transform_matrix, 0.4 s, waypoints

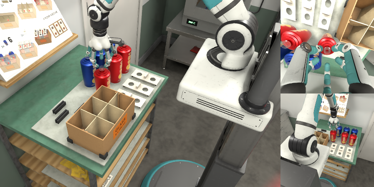R 598 3 238, 0 0 -100, 63 77 0, 50, tips 0 -33 146, 32 -10 147, 19 27 147, -19 27 147, -32 -10 147. Base. Camera 42 810 967, 28 -67 -69, -89 -44 6
matrix: -0.773 0.635 -0.001 0.598 0.635 0.773 0.000 0.003 0.001 -0.001 -1.000 0.238; gripper: 0.050; thumb: 0.000 -0.033 0.146; index: 0.032 -0.010 0.147; middle: 0.019 0.027 0.147; ring: -0.019 0.027 0.147; little: -0.032 -0.010 0.147
base: 0.000 0.000 0.000

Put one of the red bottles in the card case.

matrix: -0.773 0.635 -0.002 0.598 0.635 0.773 0.001 0.002 0.002 0.000 -1.000 0.206; gripper: 0.035; thumb: 0.000 -0.025 0.146; index: 0.025 -0.008 0.147; middle: 0.015 0.020 0.147; ring: -0.013 0.019 0.147; little: -0.024 -0.007 0.147
